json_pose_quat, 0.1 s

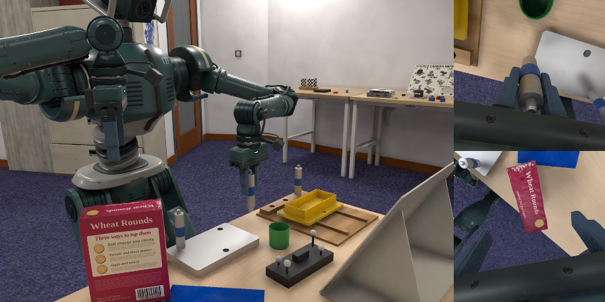R 351 -251 1072, 0 0 -100, 80 -60 0, 110. L 372 123 881, 0 0 -100, 0 -100 0, 27. Base. Camera 992 -625 1249, -66 70 -26, 73 68 -3
{"right": {"position": [0.351, -0.251, 1.072], "rotation": [0.000, 0.895, 0.446, 0.000], "gripper": 0.110}, "left": {"position": [0.372, 0.123, 0.881], "rotation": [0.001, -1.000, 0.000, 0.001], "gripper": 0.027}, "base": [0.000, 0.000, 0.000]}

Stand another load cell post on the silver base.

{"right": {"position": [0.350, -0.251, 1.072]}, "left": {"position": [0.381, 0.076, 0.880], "rotation": [0.000, -1.000, 0.000, -0.001], "gripper": 0.000}}
